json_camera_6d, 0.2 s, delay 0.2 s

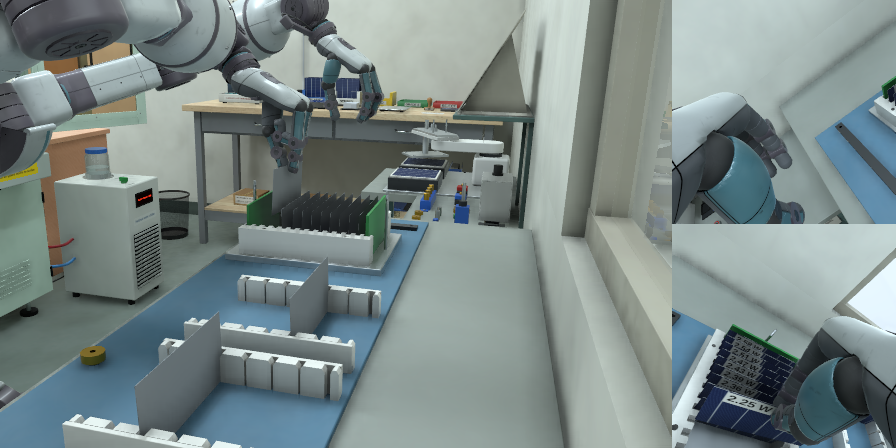R -84 -109 1068, 5 99 15, 89 3 -46, 0, tips 21 49 153, 25 65 155, 9 55 79. L 28 -243 1327, -2 96 27, -94 -12 32, 41, tips 22 -27 153, 30 -89 155, 6 -88 155. Base. Camera 351, 2 -96 -27
{"right": {"position": [-0.084, -0.109, 1.068], "rotation": [0.461, -0.160, 0.873, 0.886, 0.028, -0.463], "gripper": 0.000, "thumb": [0.021, 0.049, 0.153], "index": [0.025, 0.065, 0.155], "middle": [0.009, 0.055, 0.079]}, "left": {"position": [0.028, -0.243, 1.327], "rotation": [-0.342, 0.250, -0.906, -0.939, -0.115, 0.323], "gripper": 0.041, "thumb": [0.022, -0.027, 0.153], "index": [0.030, -0.089, 0.155], "middle": [0.006, -0.088, 0.155]}, "base": [0.000, 0.000, 0.000]}

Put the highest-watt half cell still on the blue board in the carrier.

{"right": {"position": [-0.083, -0.109, 1.072], "rotation": [0.459, -0.159, 0.874, 0.887, 0.025, -0.461], "gripper": 0.000, "thumb": [0.022, 0.059, 0.150], "index": [0.027, 0.056, 0.152], "middle": [0.009, 0.055, 0.079]}, "left": {"position": [0.028, -0.244, 1.325], "rotation": [-0.343, 0.250, -0.906, -0.939, -0.114, 0.324], "gripper": 0.041, "thumb": [0.022, -0.027, 0.153], "index": [0.030, -0.089, 0.155], "middle": [0.006, -0.089, 0.155]}, "base": [0.000, 0.000, 0.000]}
